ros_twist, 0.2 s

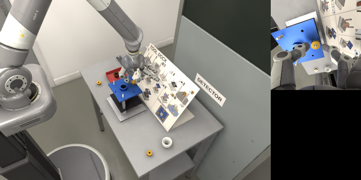R 561 24 1011, 1 0 -100, 95 -32 1, 33, tips 0 -29 175, 30 125 157, 0 28 178, -30 122 159. Base. Camera 211 -651 1792, 31 58 -75, 88 -48 -1

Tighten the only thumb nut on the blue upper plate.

twist: {linear: {x: -0.001, y: 0.002, z: 0.002}, angular: {x: -0.01, y: 0.04, z: 2.18}}
gripper: {position: 0.034}
thumb: {thumb_x: 0.000, thumb_y: 0.000, thumb_z: 0.000}
index: {index_x: 0.000, index_y: 0.000, index_z: 0.000}
middle: {middle_x: 0.000, middle_y: 0.000, middle_z: 0.000}
ring: {ring_x: 0.000, ring_y: 0.000, ring_z: 0.000}
cmd_vel: {linear: {x: 0.000, y: 0.000}, angular: {z: 0.00}}
